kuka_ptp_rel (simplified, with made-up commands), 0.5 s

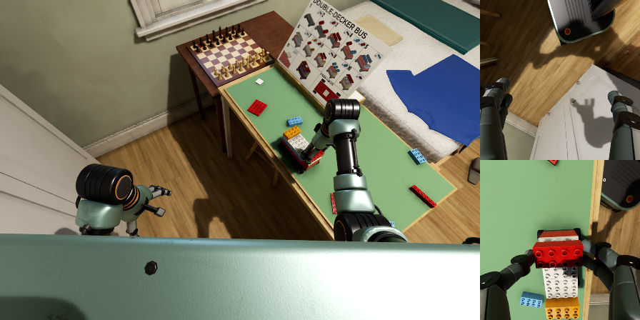R joints 16 4 85 4 -101 -124, 504 -263 121, -1 0 -100, -55 83 0, 57, tips 0 -39 145, 12 35 146, -12 35 146. L joints -26 12 141 11 -114 -11, 258 257 196, 0 0 -100, -93 36 0, 126, tips 0 75 145, 12 -74 147, -12 -74 147. Torso joints 835. Base. Camera 115 2 816, 46 1 -89, 2 -100 0

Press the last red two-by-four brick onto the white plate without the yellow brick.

R: PTP_REL {A1 -0.06, A2 0.00, A3 -0.36, A4 -0.01, A5 0.43, A6 -0.02}
R: GRIP(42.1)
L: PTP_REL {A1 -0.04, A2 0.11, A3 0.03, A4 0.10, A5 0.04, A6 0.09}
